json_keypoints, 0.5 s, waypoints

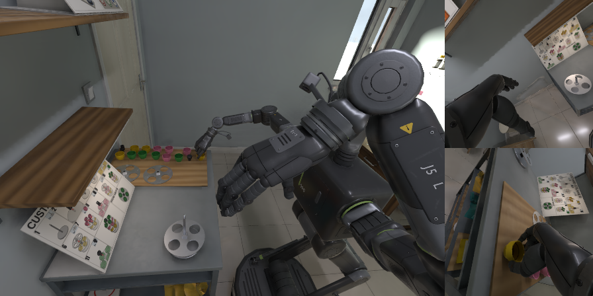R 442 -537 41, 28 -19 -94, 55 84 0, 29, tips 15 16 124, 15 77 125, 6 43 73, -10 41 65, -21 39 59. L 420 243 529, 0 0 -100, -100 0 0, 96, tips 15 12 123, 21 -106 124, 4 -106 125, -13 -107 122, -28 -104 102. Base. Camera 540 466 783, -18 -81 -56, -98 16 9
{"right": {"points": [408.1, -514.9, 154.2, 428.9, -557.8, 41.5, 455.4, -517.2, 41.3], "thumb": [15.4, 16.5, 124.0], "index": [15.1, 76.7, 125.3], "middle": [6.1, 43.4, 72.8], "ring": [-9.6, 40.7, 65.0], "little": [-21.4, 39.2, 58.6]}, "left": {"points": [420.0, 242.7, 649.2, 361.9, 243.0, 529.2, 477.9, 242.9, 529.2], "thumb": [15.0, 12.0, 123.1], "index": [21.1, -105.7, 124.2], "middle": [4.0, -106.2, 125.3], "ring": [-12.5, -106.9, 121.5], "little": [-28.1, -104.4, 102.2]}, "base": [0.0, 0.0, 0.000]}

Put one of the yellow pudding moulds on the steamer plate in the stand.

{"right": {"points": [416.1, -440.3, 191.1, 441.3, -476.5, 78.3, 459.3, -449.0, 78.2], "thumb": [15.4, 27.5, 123.0], "index": [16.0, 65.5, 124.4], "middle": [6.1, 43.4, 66.8], "ring": [-9.5, 40.8, 59.1], "little": [-20.8, 39.9, 54.0]}, "left": {"points": [419.9, 243.0, 649.2, 361.9, 243.4, 529.3, 477.9, 243.2, 529.2]}}
